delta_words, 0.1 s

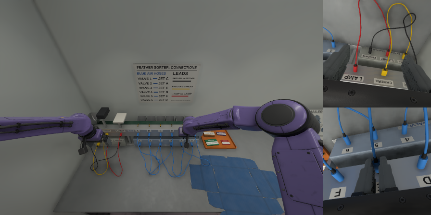R 152 613 462, 0 93 37, -100 0 0, 12. L -340 530 346, 0 99 17, -100 0 0, 94. Base. Head 0 38. Camera 787, 0 62 79, 100 0 0

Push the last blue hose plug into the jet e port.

R away 3 close 12 L right 0 B500500500 E500500
